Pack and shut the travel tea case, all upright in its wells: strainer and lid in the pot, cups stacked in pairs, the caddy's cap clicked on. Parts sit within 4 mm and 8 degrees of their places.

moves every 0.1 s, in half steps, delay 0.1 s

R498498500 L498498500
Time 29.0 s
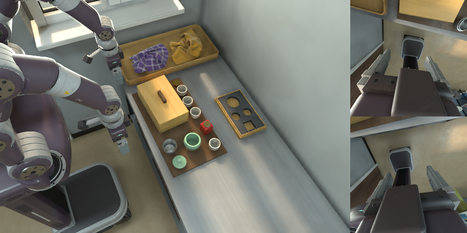C559 R457704349500600500544500410094e419593327 L444708426500600500544500410094e399599414

B500500498
B501501491
B501501482
B502502473
B502502464
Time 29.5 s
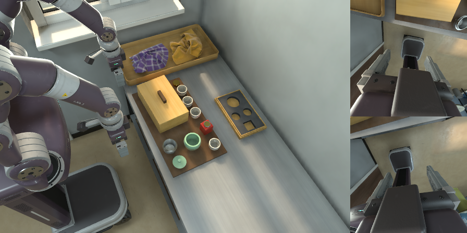C559 R457704346500600500540500409094e418593326 L446708424499600500541500409094e400599413

B503503456
B503504449
B504504443
B505504436
B505504431
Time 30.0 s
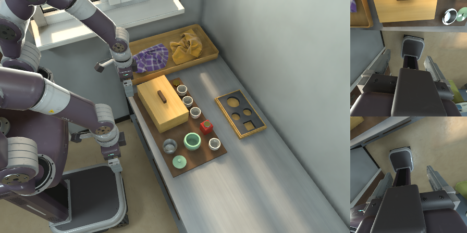C559 R455704334500600500525500403094e413593320 L458708412499600500525500403094e411599409

B505505428
B505505424
B505505421
B505505420
B505505421
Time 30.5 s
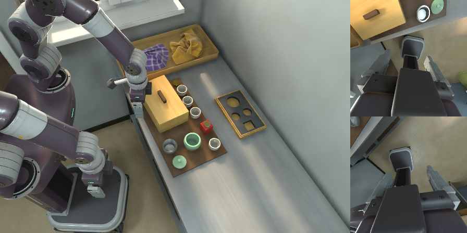C559 R446704312500600500493500400094e404593313 L473708386500600501493501400094e427599399

B506505421
B506505423
B505505425
B504505430
B504505434
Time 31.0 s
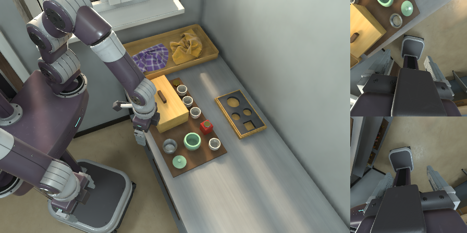C559 R433704295500600500464500407094e392593308 L480708358500600501464501407094e439599383

B504504440
B504503447
B503503453
B503503461
B502502470
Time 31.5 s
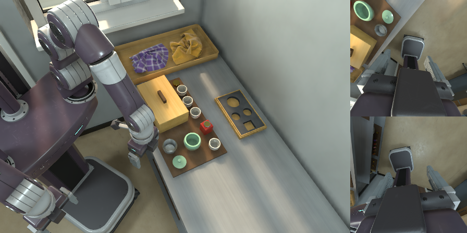C559 R420704286500600500446500416094e382593307 L479708337500600501446501416094e445599370

B501501479
B501501487
B501502493
B500507489
B501516476
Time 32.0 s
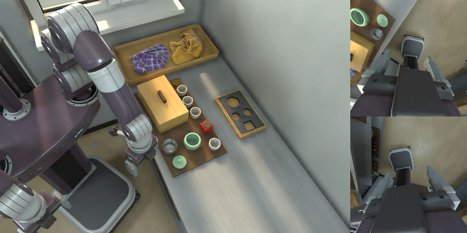C559 R416704284500600500440500420094e379593308 L478708331500600501441501420094e446599366

B502527461
B503535448
B504541439
B505546433
B506547431
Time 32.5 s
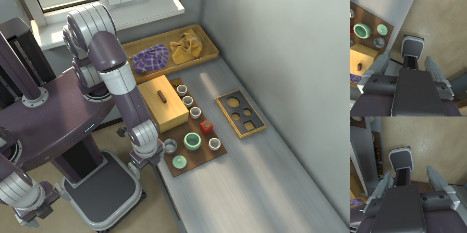C559 R413704291500600500429500430094e381593320 L482708328500600501429500430094e456599367

B506545432
B505542437
B504535447
B503528457
B501519471
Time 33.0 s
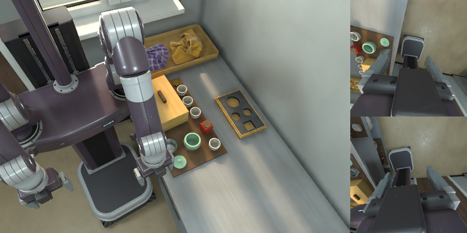C559 R412704302500600500413500451094e387593338 L489708320500600500413500451094e472599364

B500509487
hold
hold
hold
hold
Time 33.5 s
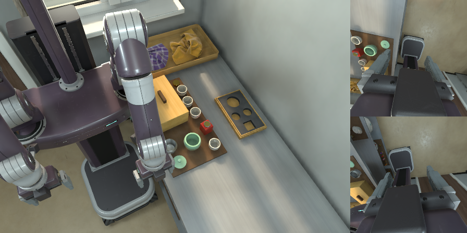C559 R411704304500600500411500454094e389593341 L488708318500600501411501454094e475599363

hold
L503480510500502500482
L504468518
L508492543500508500500
L512528569500514500500
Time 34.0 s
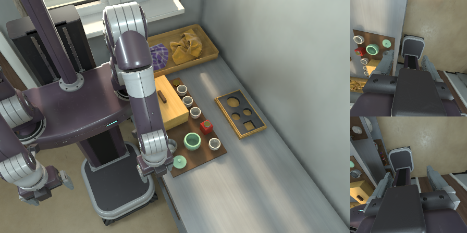C559 R412704304500600500411500454094e389593341 L489704320500600500411500455076e475597366

L515556580500514500500
L515570578500514500500
L517576578500514498500
L517574578500514498500
L515570578500516498500
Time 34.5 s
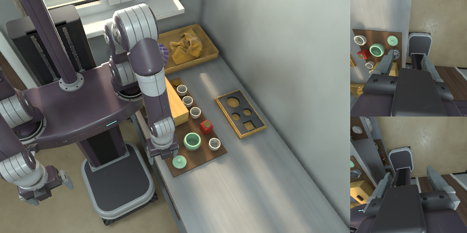C559 R412704304500600500411500454094e389593341 L494722342500600500405500469076e480600368

L515568580500516498500
Re500498500 L513568581500514500500e552550499
L513570579500514500500
L515574576500514500500
L516576566500514498500e573578511
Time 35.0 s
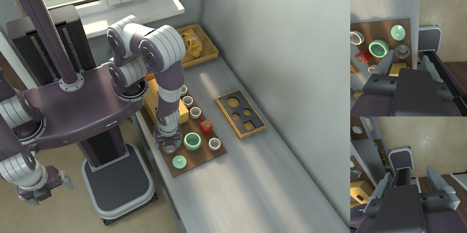C559 R412704304500600500411500454094e389593341 L498742364499600500402499483076e495613365

L511576553500510498500
L507574539500506498500
L502558522
L499540510502502496500
L498520504
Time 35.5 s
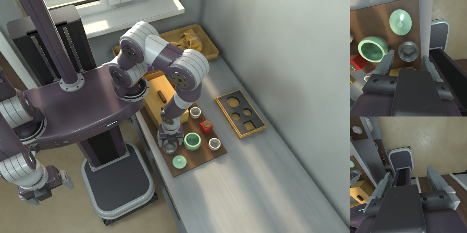C559 R412704304500600500411500454094e389593341 L501760375499600499401499489076e512634368

L498506500
hold
hold
L500508502
L500518502
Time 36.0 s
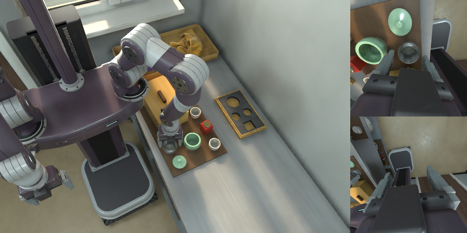C559 R412704304500600500411500454094e389593341 L501763375501600500401501490076e513637366

L498518502
L498514502
L498508502
hold
hold
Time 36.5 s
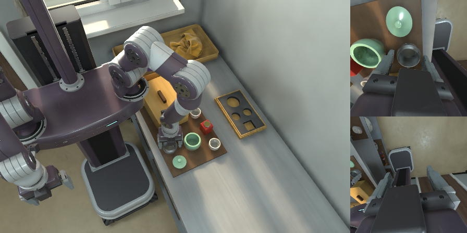C559 R412704304500600500411500454094e389593341 L501767375501600500401501490076e514642366

hold
hold
L498498502
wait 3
L498498500500500500471
hold
hold
L500498502
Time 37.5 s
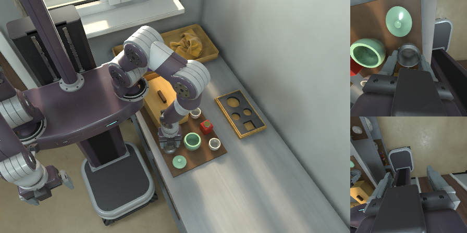C559 R412704304500600500411500454094e389593341 L500767375501600500401501490058e514642366

L500490502
L498474504
L502456504
L508438503
L518426504
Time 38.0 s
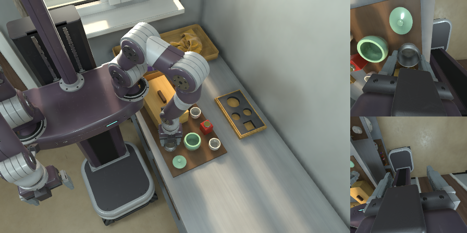C559 R412704304500600500411500454094e389593341 L501760376501600500401501490058e513636368

L534422507500500502500
L555440511
L579464513
L587488514e534492529
Re500500500 L579508515e548512520
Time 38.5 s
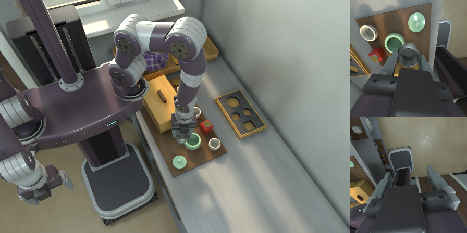C559 R412704304500600500411500454094e389593341 L516744378500600500401500490058e510618379

L557522511
L530528507
Re500498500 L512524503e506528505
Re500498498 L502520502e498524504
L498512500e500516502
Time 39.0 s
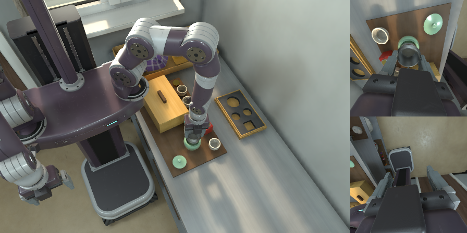C559 R412704304500600500411500454094e389593341 L526751381500600500401500490058e519624382

L498504500e500506500
Le500502502
hold
hold
L500510502
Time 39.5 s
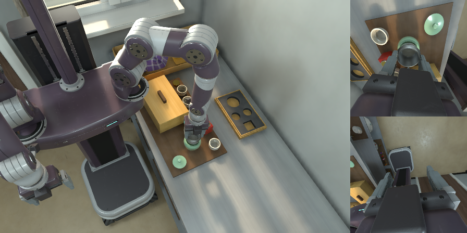C559 R412704304500600500411500454094e389593341 L526752381500600500401500490058e519626383

Re500498500 L500522504e500524504
L498526504
L496526502
L498526502
L500522502
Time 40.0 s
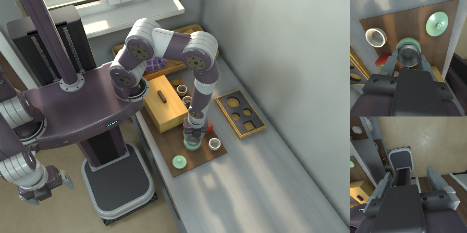C559 R412704304500600500411500454094e389593341 L526759381500600500401500490058e520632383

L498516502
L496510502
hold
hold
hold
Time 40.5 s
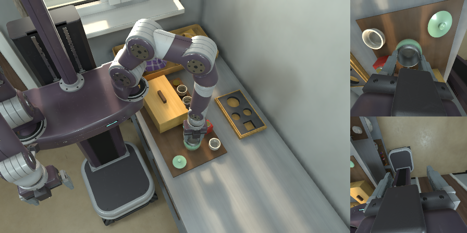C559 R412704304500600500411500454094e389593341 L526762381501600500401501490058e520635383

L500498500500500500500
hold
hold
hold
L498498502500500500514
hold
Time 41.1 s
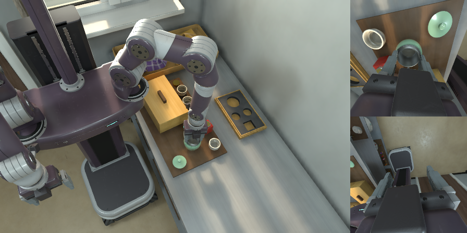C559 R412704304500600500411500454094e389593341 L526762381500600500401500490058e521635383

hold
hold
L498498500
L496484498
L494466495
L480464472
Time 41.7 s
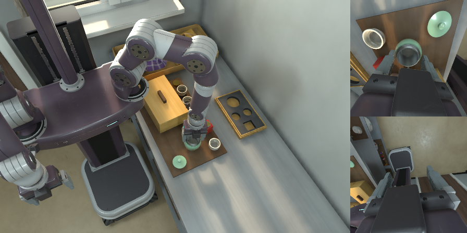C559 R412704304500600500411500454094e389593341 L526761381500600500401500490072e520634383

L465474443
Re500502500 L455492424e481492424
L449512417e486510412
L454530430
L464542451
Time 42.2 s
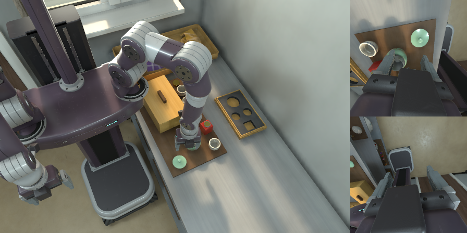C559 R412704304500600500411500454094e389593341 L517757365501600501401501490072e513630368

L476544472
L487536489
L494520497
L498506500
L498500502
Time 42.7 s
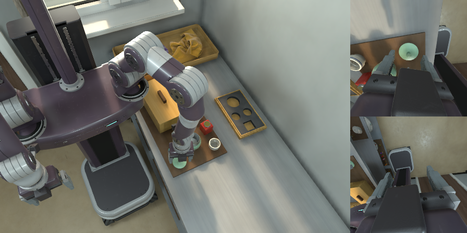C559 R412704304500600500411500454094e389592341 L512767358500600500401500490072e512639358

hold
hold
hold
L497512506500500500466
L495524510
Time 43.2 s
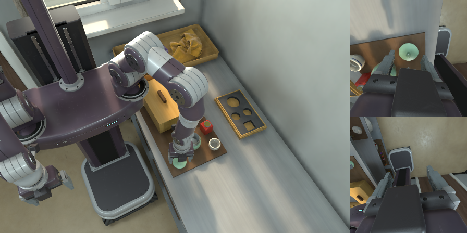C559 R412704304500600500411500454094e389592341 L511767358500600500401500490072e512640358

L497524508
L498516504
L498508500
hold
hold
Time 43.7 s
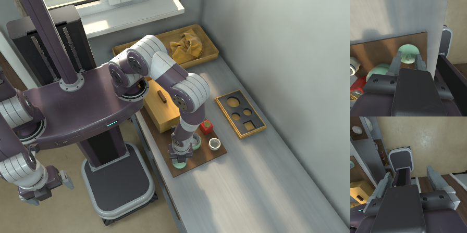C559 R412704304500600500411500454094e389592341 L511772359500600500401500490038e513645357

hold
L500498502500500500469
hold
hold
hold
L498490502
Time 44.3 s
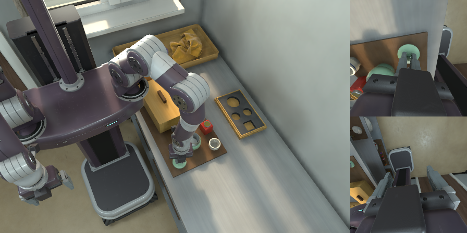C559 R412704304500600500411500454094e389592341 L511772359500600500401500490013e513645357

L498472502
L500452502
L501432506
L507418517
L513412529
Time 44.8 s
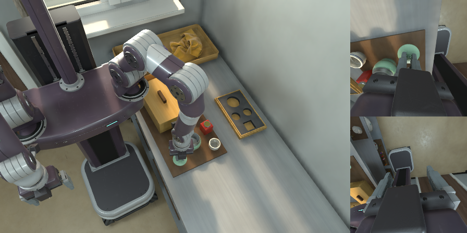C559 R412704304500600500411500454094e389592341 L511762359501600500401501490015e511635360

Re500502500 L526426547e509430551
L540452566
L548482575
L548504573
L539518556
